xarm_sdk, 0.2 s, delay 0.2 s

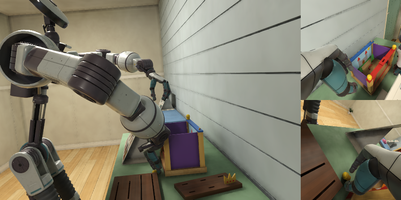R 516 -100 791, 22 14 -97, -40 92 4, 15, tips 21 33 153, 23 83 155, 9 54 93. L 584 214 1102, -13 -26 -96, -89 45 0, 38, tips 21 -29 153, 30 -87 154, 6 -87 155. Base. Camera 473 -1225 1252, 4 99 -11, 100 -5 -9
right.set_servo_cartesian([516.1, -99.7, 791.1, 177.7, 14.8, -157.2])
right.set_gripper_position(111)
right.move_thumb(21.3, 32.8, 153.4)
right.move_index(22.9, 83.2, 154.9)
right.move_middle(8.6, 54.2, 92.6)
left.set_servo_cartesian([583.9, 214.5, 1102.2, -179.9, -17.1, -116.9])
left.set_gripper_position(270)
left.move_thumb(21.3, -28.7, 153.1)
left.move_index(30.2, -87.0, 154.2)
left.move_middle(5.6, -86.9, 154.5)
base.move(0.0, 0.0, 0.0)

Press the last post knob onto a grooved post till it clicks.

right.set_servo_cartesian([515.0, -99.2, 783.6, 177.8, 14.8, -157.2])
right.set_gripper_position(115)
right.move_thumb(20.9, 32.5, 153.6)
right.move_index(22.8, 83.4, 154.9)
right.move_middle(8.5, 54.2, 92.4)
left.set_servo_cartesian([584.0, 214.7, 1102.1, -179.9, -17.1, -116.9])
left.move_thumb(21.4, -28.8, 153.1)
left.move_index(30.1, -87.2, 154.1)
left.move_middle(5.6, -86.6, 154.5)
base.move(0.1, 0.0, 0.0)
